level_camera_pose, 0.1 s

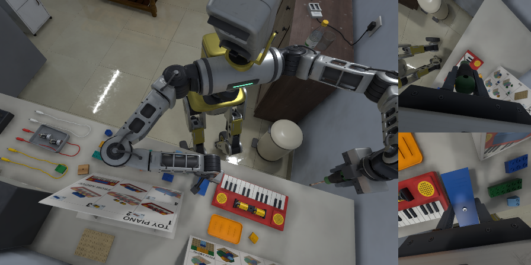R 76 841 163, 0 100 0, -93 0 37, 45. L 457 585 116, 0 100 1, 9 1 -100, 32. Base. Camera 937, 5 92 40, 100 -6 0
R519710291500600500407500537045 L614646279500600501509501400032 B500500500

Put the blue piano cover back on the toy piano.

R521708289500600500410500543035 L614646279500600501509501400023
